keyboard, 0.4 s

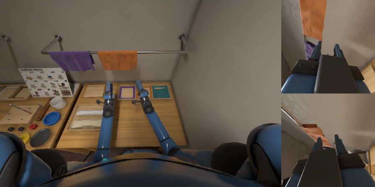R -22 533 495, -37 -43 82, -17 90 39, 43. L -233 531 481, -2 -43 90, -2 90 43, 44. Base. Camera 832, 0 80 59, 100 0 0

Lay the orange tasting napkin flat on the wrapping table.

R> a19 r23 w21 i11 e5 j4 L> a14 r22 w21 i12 q1 j1
